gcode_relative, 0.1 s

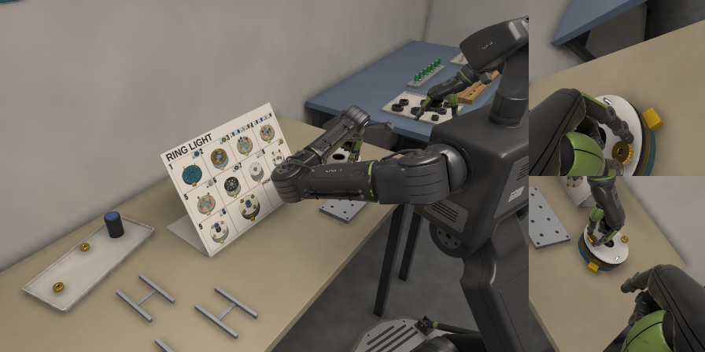R 328 -231 1040, 0 2 -100, 71 71 1, 72, tips 15 -12 123, 15 105 124, 7 44 75, -10 40 67, -21 39 59. L 450 -5 910, 1 0 -100, -75 66 -1, 2, tips 2 -34 125, 27 -57 126, 7 -45 73, -10 -40 65, -21 -40 59. Base. Camera -372 857 1614, 71 -44 -55, -54 -84 -2

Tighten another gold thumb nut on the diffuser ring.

T1 G91 G1 X0.0 Y0.0 Z0.0 A0.0 B0.0 C0.0 S71.7
T2 G91 G1 X0.0 Y0.0 Z0.0 A0.0 B0.0 C0.0 S3.4
T2 M100 (thumb) -1.8 1.2 0.1
T2 M100 (index) 1.6 -1.4 0.1
